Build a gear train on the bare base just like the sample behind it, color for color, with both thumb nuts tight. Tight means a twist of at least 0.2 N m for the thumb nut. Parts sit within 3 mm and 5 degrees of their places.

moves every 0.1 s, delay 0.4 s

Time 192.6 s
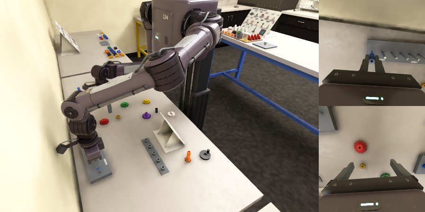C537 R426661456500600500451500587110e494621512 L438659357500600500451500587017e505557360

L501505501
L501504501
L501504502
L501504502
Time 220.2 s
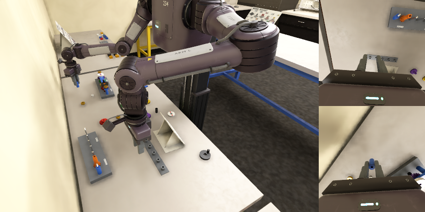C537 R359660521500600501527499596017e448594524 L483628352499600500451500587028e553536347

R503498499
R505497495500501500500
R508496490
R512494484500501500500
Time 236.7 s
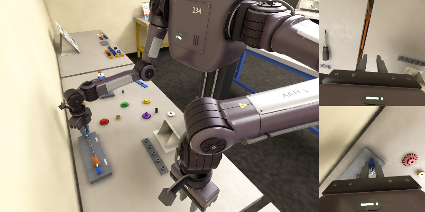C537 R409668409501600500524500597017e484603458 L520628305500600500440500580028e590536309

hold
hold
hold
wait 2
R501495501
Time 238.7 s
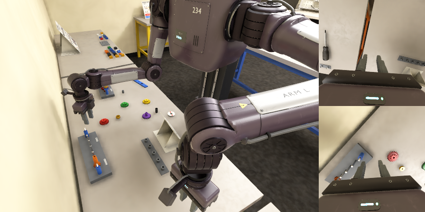C537 R414655422500600500514500599038e495607464 L520628305499600500440500580028e590536309

R509518526501495500500
R505523517500497500500
R503524508
R501521503500499501500
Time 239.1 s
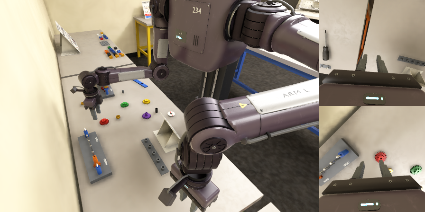C537 R420660436500600500504500600044e504608469 L520628305499600500440500580028e590536309

R501518502
R501513502
R501509501
R500505501
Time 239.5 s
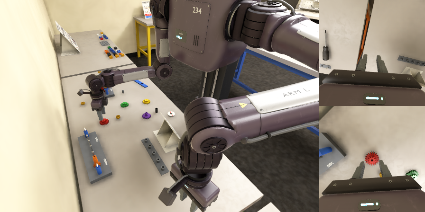C537 R422668442500600500500500600044e506608472 L520628305499600500440500580028e590536309

hold
hold
hold
hold
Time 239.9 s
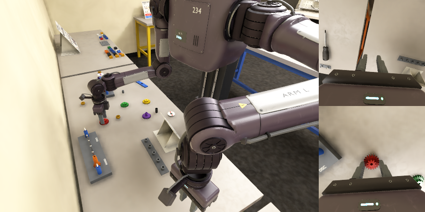C537 R422675442499600500499500600044e505608474 L520628305500600500440500580028e590536309

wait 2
R501499501500500500460
R501499501500500500460
R500500501500500500460
R500500501
R500500501500500500467
hold
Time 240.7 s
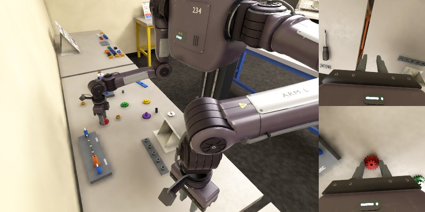C537 R422675442499600501499499600044e505608474 L520628305499600500440500580028e590536309

hold
hold
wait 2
R501496501
R501491501499501500500
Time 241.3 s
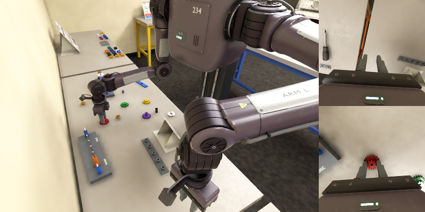C537 R422675442499600501499499600029e505608474 L520628305499600500440500580028e590536309

R500487501
R500483500500501500500
R501478499500502500500
R501475495500503500500
R503476486500504500500
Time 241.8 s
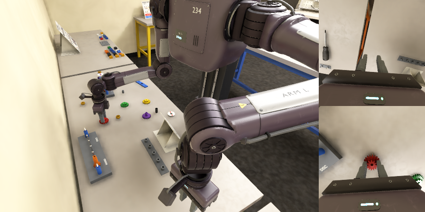C537 R422673442499600500500500600029e506608474 L520628305500600500440500580028e590536309

R505480476500505500500
R505486470500505500500
R505491467500505499500
R506493466500505499500
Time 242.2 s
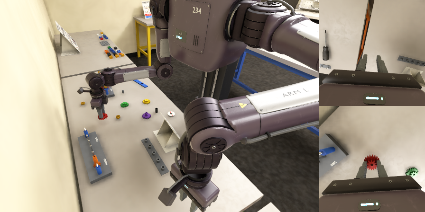C537 R422662439499600500505500600029e507608471 L520628305500600500440500580028e590536309

R507494466500505500500
R506494467499505501500
R506494467499505500500
R507493466499505500500
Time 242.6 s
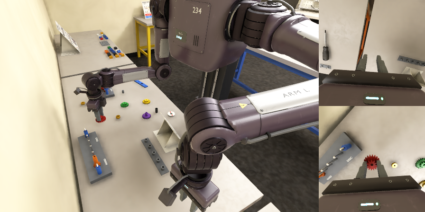C537 R424657426500600501511499599029e504608469 L520628305500600500440500580028e590536309

R506493466500505500500
R505494467500505500500
R505495466499504500500
R503498466499502500500
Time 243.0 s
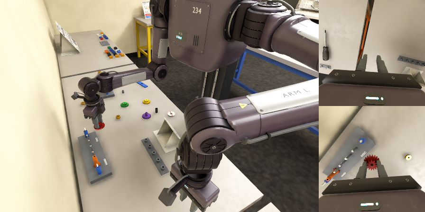C537 R427655408500600500520500598029e498607465 L520628305499600500440500580028e590536309

R501500466500501500500
R500501469
R499501473
R499501478499500500500
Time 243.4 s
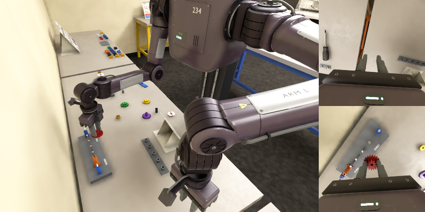C537 R429653392500600501526499596029e492605457 L520628305499600500440500580028e590536309

R500501483
R500501488
R500500492
hold
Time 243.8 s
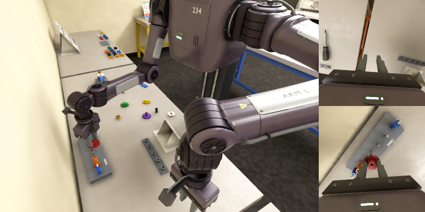C537 R428654379500600501527499596029e487602449 L520629305500600500440500580028e590536309

hold
hold
hold
hold
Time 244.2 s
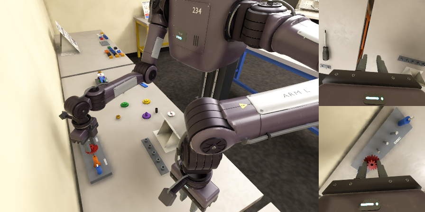C537 R428654375500600501527499596029e485600446 L520628305499600500440500580028e590536309

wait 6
R501501501
R501503500
R501505500
R500505501
R500503502
R500502502
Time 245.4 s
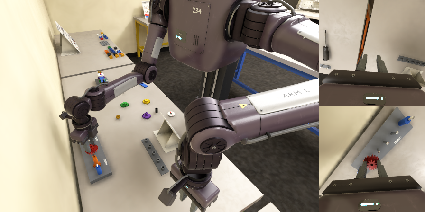C537 R428655375500600501527500596029e485600446 L520628305499600500440500580028e590536309

hold
R500501501
R500501501
R500501501
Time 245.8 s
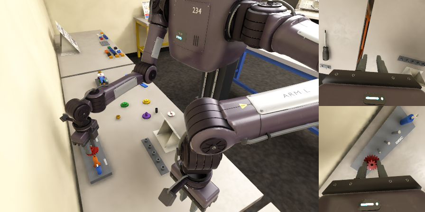C537 R428657374500600501527500596029e485600446 L520628305499600500440500580028e590536309

R500501502
R501501502
R501502501
hold
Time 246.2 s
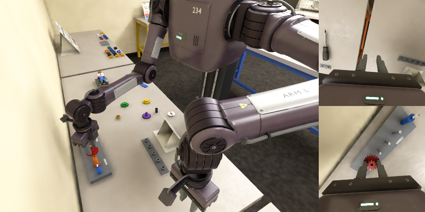C537 R428658374500600501527500596029e485600446 L520628305499600500440500580028e590536309

R500501501
R500503502
R500504502
R501504502
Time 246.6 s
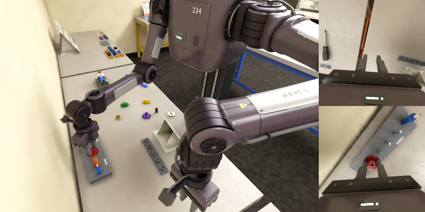C537 R428659375500600501527500596029e485600446 L520628305499600500440500580028e590536309

R501504502
R500505502
R500505502
R500504501
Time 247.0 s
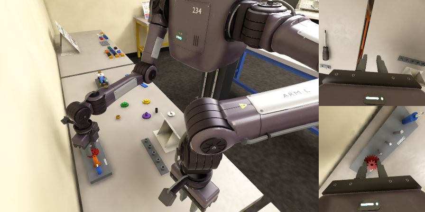C537 R428661375500600501527500596029e485600446 L520628305499600500440500580028e590536309

R500504501
R500504501
R501504501
R501504501
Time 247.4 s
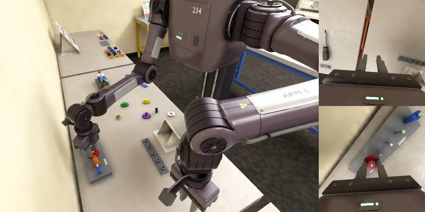C537 R428663375500600501527499596029e485600446 L520628305499600500440500580028e590536309

R500504501
R500504502
R500504502
R500505501
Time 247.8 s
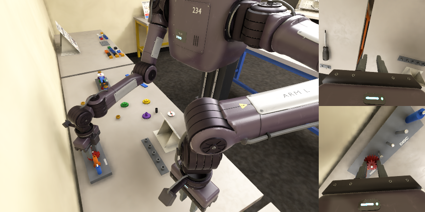C537 R428665375500600501527499596029e485600445 L520628305499600500440500580028e590536309

R500504501
R500504501
R500504501
R500502501
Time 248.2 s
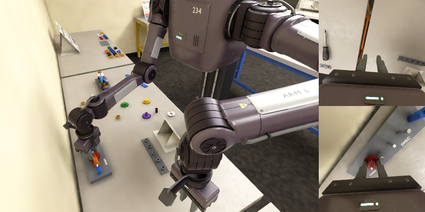C537 R428668375500600501527499596029e484599445 L520628305499600500440500580028e590536309

R500501501
R500502501
R500502502
R500501502
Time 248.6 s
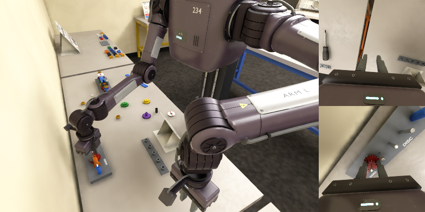C537 R428670375500600501527499596029e484599445 L520628305499600500440500580028e590536309

R500502502
R500503501
R500499501
hold
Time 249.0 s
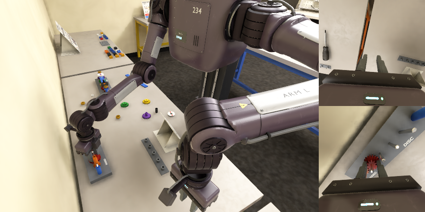C537 R428670375500600501527499596029e484599445 L520628305499600500440500580028e590536309

hold
hold
hold
hold
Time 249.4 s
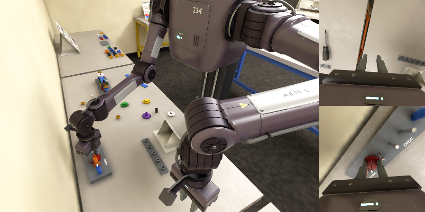C537 R428670375500600501527499596029e484599444 L520629305500600500440500580028e590536309

R500499502500500500515
R500499502500500500506
hold
hold
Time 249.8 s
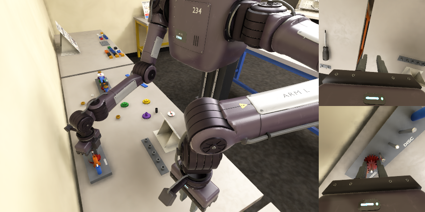C537 R428670375500600501527499596029e484599445 L520628305499600500440500580028e590536309

hold
hold
hold
hold
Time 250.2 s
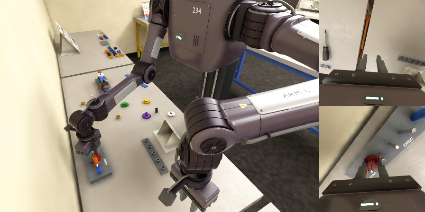C537 R428670375500600501527499596039e484599445 L520628305499600500440500580028e590536309

hold
R501495501
R501489501
R500482502
R500477502
R500471502
R499468505
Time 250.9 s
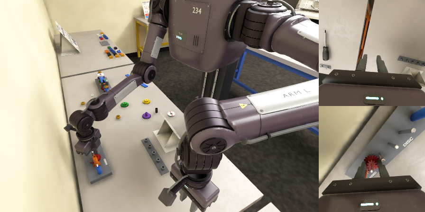C537 R428669374500600501527499596035e484599445 L520628305499600500440500580028e590536309

R494472519
R490481534
R487491542
R486498545
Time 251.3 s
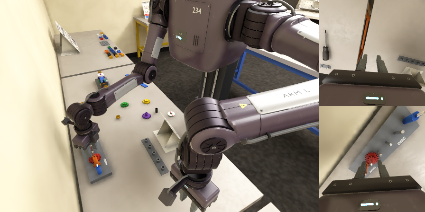C537 R428658375500600500527500596035e485600446 L520628305499600500440500580028e590536309

R486501546
R486501545
R486500544
R485500545
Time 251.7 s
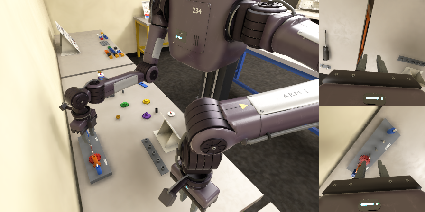C537 R423651390500600500527500596035e488604455 L520628305499600500440500580028e590536309

R485501546
R486501546
R486500546
R485500545
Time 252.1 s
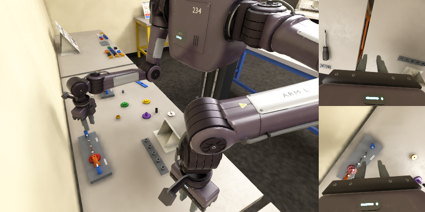C537 R418651407500600500527500596035e491605461 L520628305499600500440500580028e590536309

R485500545
R486500546
R486500546
R486501546
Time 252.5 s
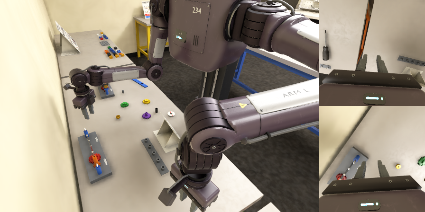C537 R411652430500600500527500596035e493607466 L520628305499600500440500580028e590536309

R486501545
R485500546
R485500546
R486500545
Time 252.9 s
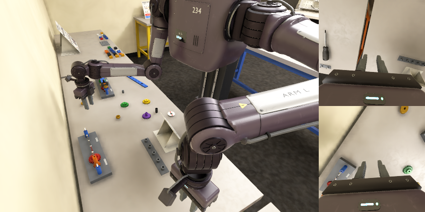C537 R404652450500600500527500596035e492607468 L520628305499600500440500580028e590536309

R486500545
R486500545
R485500546
R485500546
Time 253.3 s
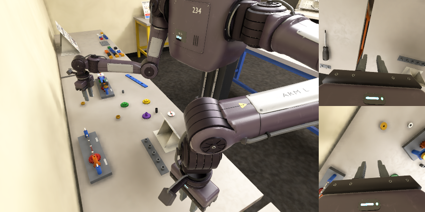C537 R398652470500600500527500596035e487605471 L520628305499600500440500580028e590536309

R486500545
R487504543
R489516536
R492527528
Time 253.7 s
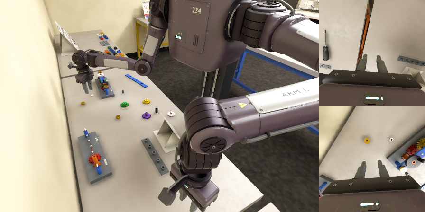C537 R391653490500600500527500596035e479603477 L520628305499600500440500580028e590536309

R496533516
R499533505
R502529500
R502523500
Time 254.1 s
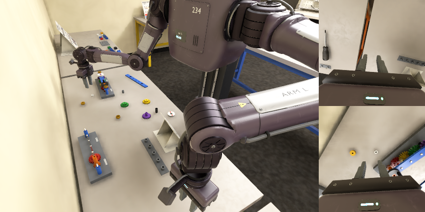C537 R385658508500600500527500596035e471598485 L520628305500600500440500580028e590536309

R501517500
R501511500
R501505500
hold
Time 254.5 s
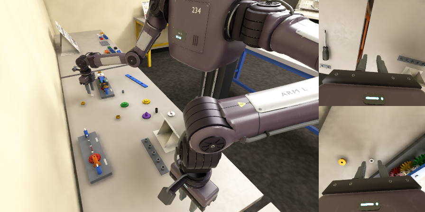C537 R384671511500600500527500596035e470597487 L520628305500600500440500580028e590536309

hold
hold
hold
hold
